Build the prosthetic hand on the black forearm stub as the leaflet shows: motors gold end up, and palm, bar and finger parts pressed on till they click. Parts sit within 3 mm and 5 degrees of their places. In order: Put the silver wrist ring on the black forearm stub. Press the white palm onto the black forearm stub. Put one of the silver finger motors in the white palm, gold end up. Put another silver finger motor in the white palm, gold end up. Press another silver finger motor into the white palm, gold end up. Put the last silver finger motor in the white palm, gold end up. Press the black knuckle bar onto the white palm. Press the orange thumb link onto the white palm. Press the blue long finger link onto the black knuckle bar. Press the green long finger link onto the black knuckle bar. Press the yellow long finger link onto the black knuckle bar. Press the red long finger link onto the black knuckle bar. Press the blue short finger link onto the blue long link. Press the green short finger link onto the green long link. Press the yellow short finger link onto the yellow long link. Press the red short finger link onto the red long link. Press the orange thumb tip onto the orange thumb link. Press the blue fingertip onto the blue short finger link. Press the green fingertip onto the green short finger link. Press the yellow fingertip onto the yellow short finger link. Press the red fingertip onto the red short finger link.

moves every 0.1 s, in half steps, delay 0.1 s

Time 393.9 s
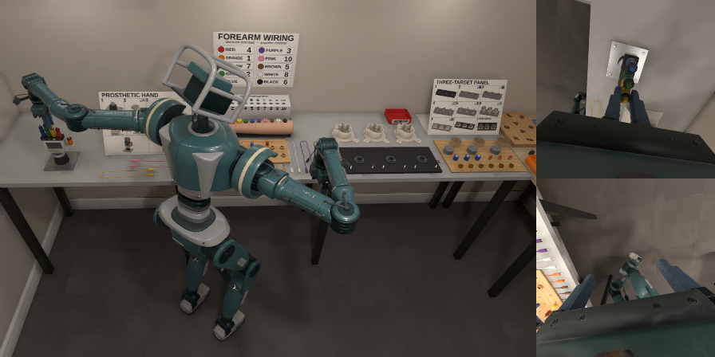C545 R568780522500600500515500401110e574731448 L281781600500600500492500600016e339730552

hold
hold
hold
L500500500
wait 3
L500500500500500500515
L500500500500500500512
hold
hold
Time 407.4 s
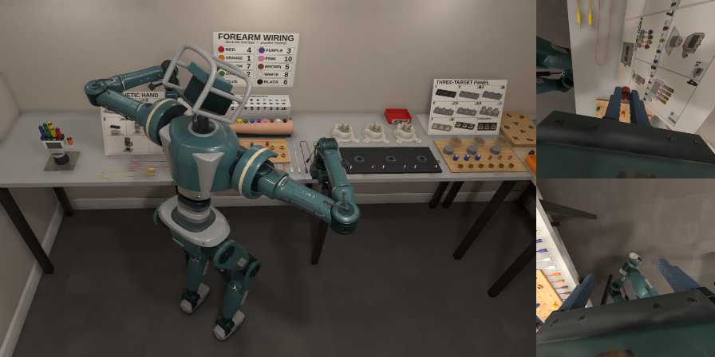C545 R568780522500600500515500401110e574732448 L408774629501600500497500600016e347728591

L408482492e474500419
L405486489
L405490487
L405490484
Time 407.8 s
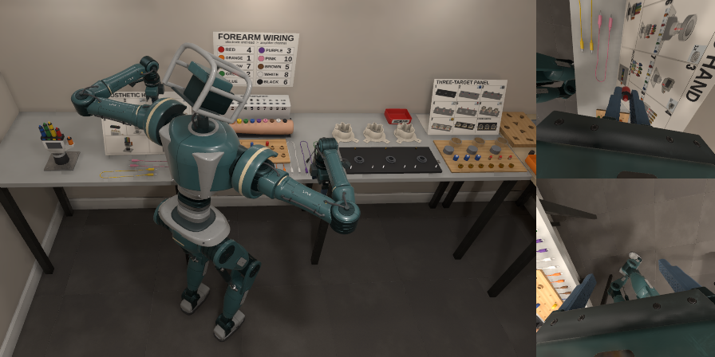C545 R568780522500600500515500401110e574731448 L389770627501600500497500600016e340728573

L407490482e496480425
L407490482500498500500
L408492478
L408496475500496500500
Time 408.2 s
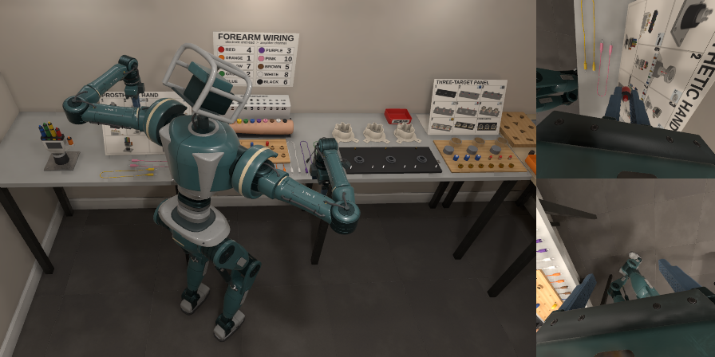C545 R568780522500600500515500401110e574732448 L368768623501600500496500600016e339725557

L405498475
L403498475500498503500
L403500475500498503500e504508465
L404500474
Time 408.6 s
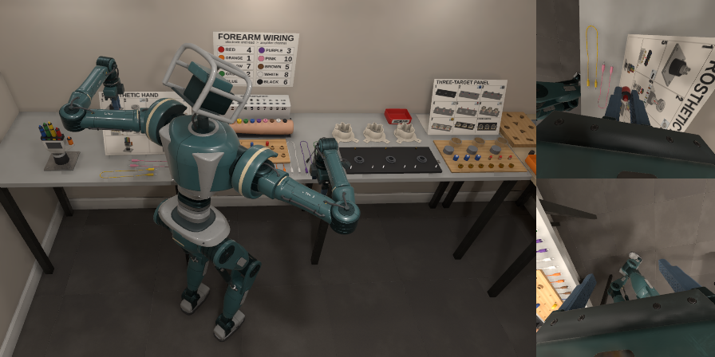C545 R568780522500600501515500401110e574732448 L348768618500600500494500600016e340724545

L407502474500498500500
L408504473
L408504473500498503500
L408504473e501504496
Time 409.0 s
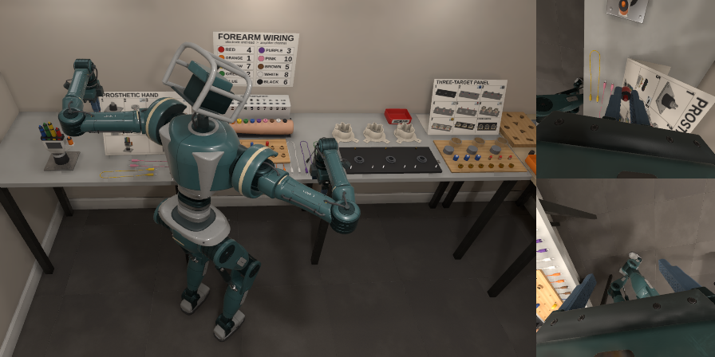C545 R568780522500600500515500401110e574731448 L328768612501600500493500600016e341725540

L407504474
L407504474
L407504474
L410504474
